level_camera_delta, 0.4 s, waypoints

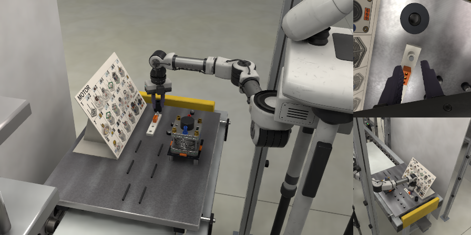R -53 891 1433, 0 100 -1, 95 0 32, 28. Base. Camera 965, 2 56 83, 100 -3 0

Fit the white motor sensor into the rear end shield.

R499546503501500500500
